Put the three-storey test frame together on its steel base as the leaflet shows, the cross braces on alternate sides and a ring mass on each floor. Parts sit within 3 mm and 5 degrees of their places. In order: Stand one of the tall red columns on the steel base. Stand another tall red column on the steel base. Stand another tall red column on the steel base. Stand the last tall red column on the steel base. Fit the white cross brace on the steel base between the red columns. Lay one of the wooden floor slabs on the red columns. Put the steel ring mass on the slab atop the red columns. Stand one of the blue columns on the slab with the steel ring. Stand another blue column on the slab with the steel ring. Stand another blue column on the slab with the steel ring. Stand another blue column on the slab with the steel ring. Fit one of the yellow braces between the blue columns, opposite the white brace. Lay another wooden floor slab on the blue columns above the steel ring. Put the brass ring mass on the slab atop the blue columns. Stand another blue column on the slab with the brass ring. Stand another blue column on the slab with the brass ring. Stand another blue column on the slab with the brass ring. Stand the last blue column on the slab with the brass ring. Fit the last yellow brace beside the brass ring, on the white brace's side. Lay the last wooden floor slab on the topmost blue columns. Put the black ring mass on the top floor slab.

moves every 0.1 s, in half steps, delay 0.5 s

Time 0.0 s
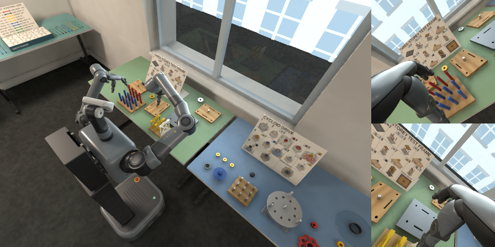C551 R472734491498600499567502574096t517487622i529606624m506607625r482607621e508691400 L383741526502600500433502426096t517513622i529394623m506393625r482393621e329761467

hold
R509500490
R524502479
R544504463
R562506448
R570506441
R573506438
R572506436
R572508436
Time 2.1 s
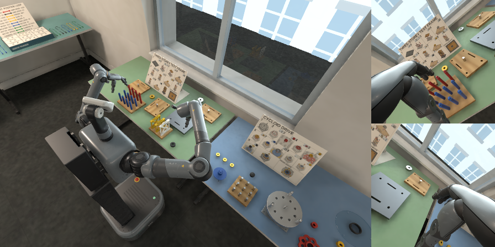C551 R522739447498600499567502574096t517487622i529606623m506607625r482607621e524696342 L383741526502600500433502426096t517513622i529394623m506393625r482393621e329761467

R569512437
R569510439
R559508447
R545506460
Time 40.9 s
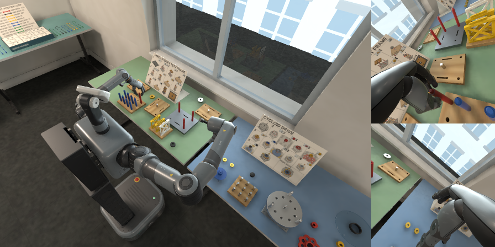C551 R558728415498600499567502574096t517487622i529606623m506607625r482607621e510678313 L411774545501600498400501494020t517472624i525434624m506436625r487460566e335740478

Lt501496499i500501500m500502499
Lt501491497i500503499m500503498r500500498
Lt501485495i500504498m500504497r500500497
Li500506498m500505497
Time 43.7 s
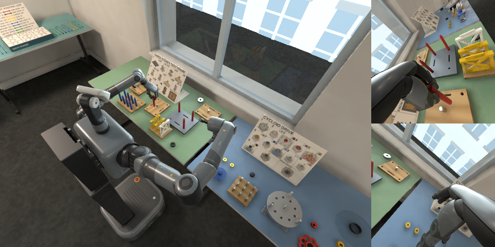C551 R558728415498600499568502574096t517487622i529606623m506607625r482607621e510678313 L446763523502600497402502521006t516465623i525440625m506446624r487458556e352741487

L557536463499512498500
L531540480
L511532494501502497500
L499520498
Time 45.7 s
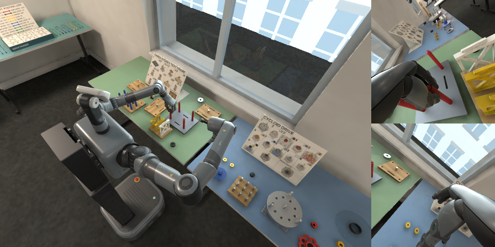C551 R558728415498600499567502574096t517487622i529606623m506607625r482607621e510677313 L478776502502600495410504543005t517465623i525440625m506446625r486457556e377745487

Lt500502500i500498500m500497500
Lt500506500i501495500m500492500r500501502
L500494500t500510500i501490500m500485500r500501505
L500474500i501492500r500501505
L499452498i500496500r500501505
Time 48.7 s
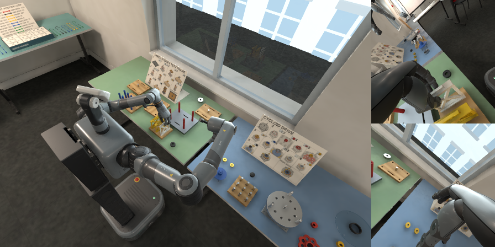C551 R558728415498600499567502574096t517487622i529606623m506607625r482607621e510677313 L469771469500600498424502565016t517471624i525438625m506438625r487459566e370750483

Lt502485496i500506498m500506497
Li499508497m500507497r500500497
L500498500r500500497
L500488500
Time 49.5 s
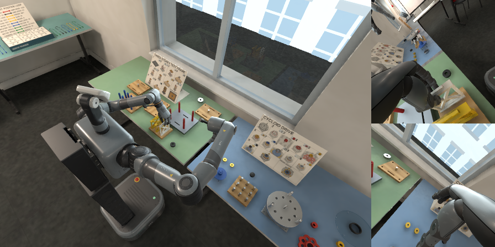C551 R558728415498600499567502574096t517487622i529606623m506607625r482607621e510678313 L469771469500600498424502565011t517469624i525441625m506441625r487459563e370750483

L513470512500474500500
L509484507500484500500r500499498
hold
hold
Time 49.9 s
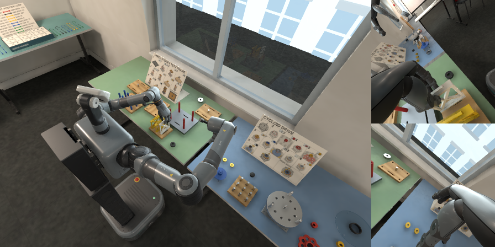C551 R558728415498600499567502574096t517487622i529606623m506607625r482607621e510677313 L470765469500600498422502563011t517469624i525441625m506441625r487459560e371749484

hold
L506498506500486500500
L514496514500470500500
L517494517500464500500
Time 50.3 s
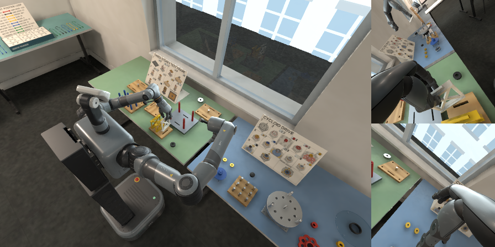C551 R558728415498600499567502574096t517487622i529606623m506607625r482607621e510677313 L472760471500600498414502551011t516469624i525441625m506441625r487459557e372747486

L519494517502464499500
L519494517502464499500
L519494517500462500500
L519494517500462500500
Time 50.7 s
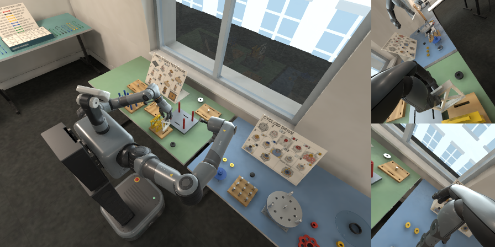C551 R558728415498600499567502574096t517487622i529606623m506607625r482607621e510677313 L473760472501600498411501545011t516469624i525441625m506441625r487458557e373747485

L519494519500464500500
L519494519501464502500
L519494519503462501500
L519494517502462499500
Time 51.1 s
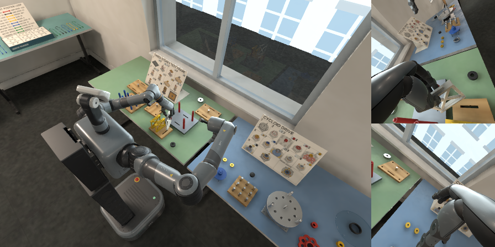C551 R558728415498600499567502574096t517487622i529606623m506607625r482607621e510677313 L477759475501600498402501518011t516469624i525441625m506441625r487458557e374748485

L519496517500462500500
L519496517500464500500
L519498517502464499500
L519500517502462499500
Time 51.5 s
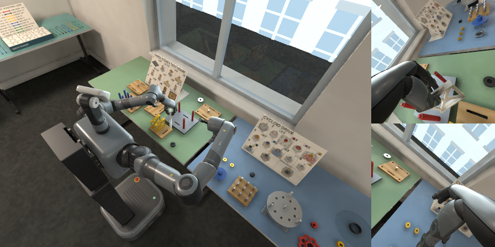C551 R558728415498600499567502574096t517487622i529606623m506607625r482607621e510677313 L481757479500600498401500490011t516469624i525441625m506441625r487458557e378748484

L517502517501462502500
L517506517501464502500
L519510519500464500500
L519522519500466500500
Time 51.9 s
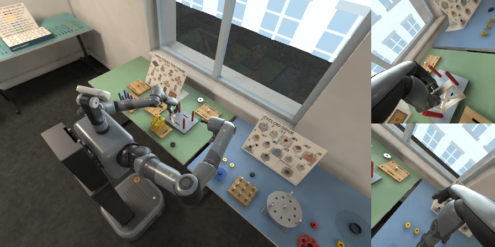C551 R558728415498600499567502574096t517487622i529606623m506607625r482607621e510677313 L485757483501600499408500462011t516469624i525441625m506441625r487458557e383749483

L514532516500470500500
L508536510502482499500
L503534503502494499500
L500520500
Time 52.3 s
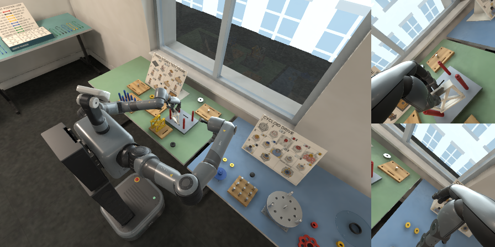C551 R558728415498600499567502574096t517487622i529606623m506607625r482607621e510677313 L490758486500600499422500437011t516469624i525442625m506441625r487458557e390749482

L497506499500500500500
hold
L500500500
hold
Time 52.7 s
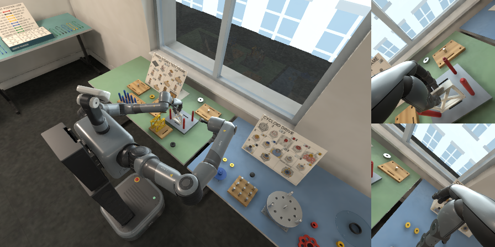C551 R558728415498600499567502574096t517487622i529606623m506607625r482607621e510677313 L493764489501600499435500424011t516469624i525442625m506441625r487458557e394750479

L500504500
L499508498
L499516498
L499520498t503486496r500499500
L499520498
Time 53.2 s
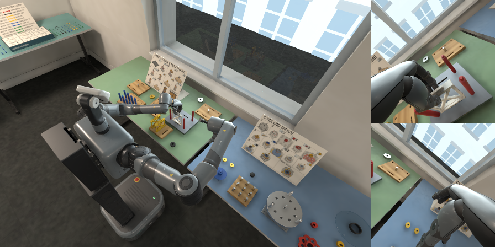C551 R558728415498600499567502574096t517487622i529606623m506607625r482607621e510677313 L493766489501600499435500424011t516469624i525442625m506441625r487458557e393751479

L500514500
L500508500
hold
hold
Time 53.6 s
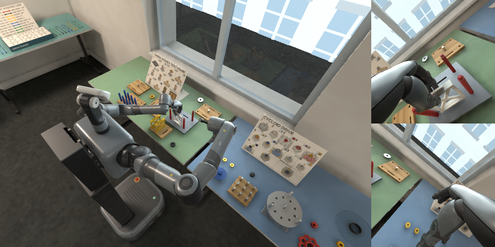C551 R558728415498600499567502574096t517487622i529606623m506607625r482607621e510677313 L493768489501600499435500424011t516469624i525442625m506441625r487458557e393752478

L500504500t501489497i500505498m500505498
Lt500496499i500502499m500502499
L500502500t500501500i500499500m500499500
Lt500501500i500499500
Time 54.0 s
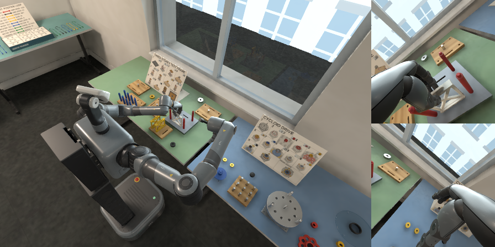C551 R558728415498600499567502574096t517487622i529606623m506607625r482607621e510677313 L493771489501600500435500424011t517469624i525442625m506442625r486457557e392752478

Lt500502500i500498500m500498500
Lt500502500i500498500m500497500
Lt500505500i501493500m500492500r500501502
L500496500t500510500i501488500m500488500r500501505
L498482501t500507500r500501505
L498464501r500501505
L498452501r500501505
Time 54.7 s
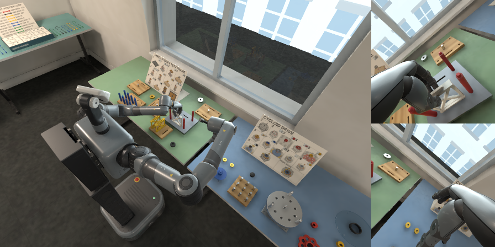C551 R558728415498600499567502574096t517487622i529606623m506607625r482607621e510678313 L493771489501600499435500424015t516472624i525440625m506440625r486457557e392752478

L498448501r500501505
L500466500
hold
L500500500
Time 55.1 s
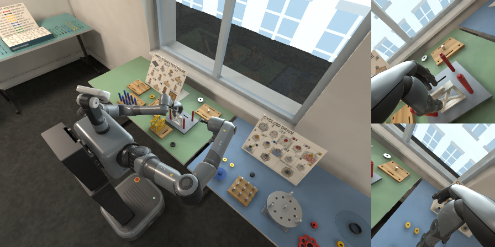C551 R558728415498600499568502574096t517487622i529606623m506607625r482607621e510678313 L492768489501600499435500424035t516480624i526428625m506428625r487459561e392752478

hold
hold
B501500494
B502500484
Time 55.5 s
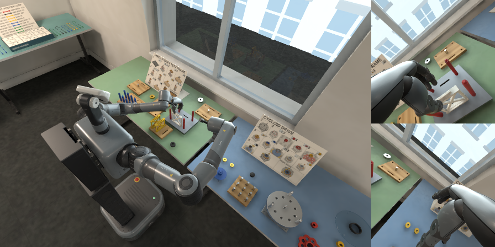C551 R558728415498600499568502574096t517487622i529606623m506607625r482607621e510677313 L492760489501600499435500424036t516480624i526427625m506427625r487460566e395750479

B503500470
R501500497 L503500497 B504500459
R501500496 B505500449
R501500496 L501498497 B506500441
B507500434
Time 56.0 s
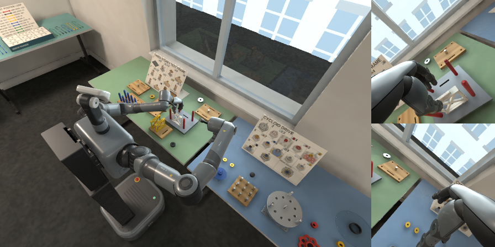C551 R559728414498600499568502573096t517487622i529606623m506607625r482607621e510677313 L493760488501600499434500425036t516480624i526427625m506427625r487460567e396750479

B508499429
L501500497 B508499425
R499500498 L501500497 B508499422
B509499422
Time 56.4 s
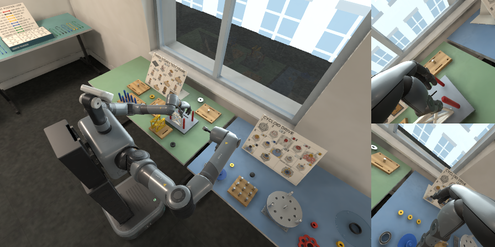C551 R564728394498600499577502564096t517487622i529606623m506607625r482607621e503677302 L509760476501600499425500434036t516480624i526427625m506427625r487460567e409750480

B509499423
R500500500 B508499427
B507499432
B507500439
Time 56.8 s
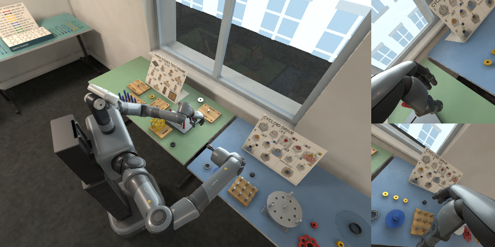C551 R566728360498600500589502545096t517487622i529606623m506607625r482607621e487677284 L531760452500600499412500452036t516480624i526427625m506427625r487460567e433749478

B506500447
R501498504 L499500503 B505500456
L499500504 B503500466
B502500478
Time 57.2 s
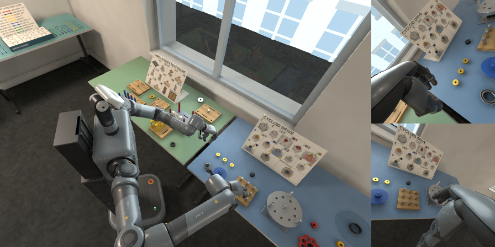C551 R561728324498600500597502524096t517487622i529606623m506607625r482607621e466677268 L548760423500600499404500473036t516480624i526427625m506427625r487460567e459749470

R499500503 B501500490
R499500504 L499500504
R501500504
hold
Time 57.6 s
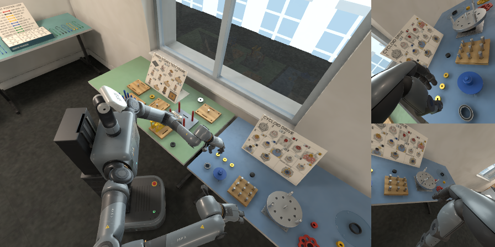C551 R553728302498600501600502509096t517487622i529606623m506607625r482607621e450677261 L555760401500600499401500488036t516480624i526427625m506427625r487460567e476749461

hold
hold
L499502528500502500500
L500506559500504500500
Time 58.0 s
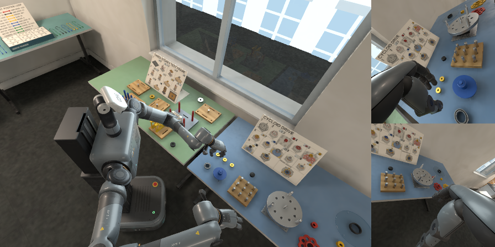C551 R551728298498600501600502506096t517487622i529606623m506607625r482607621e445677259 L556760397500600499400500491036t516480624i526427625m506427625r487460567e479749458

L499510585500506500500
L500510600500506500500
L503510607500506500500
L503510607500508500500
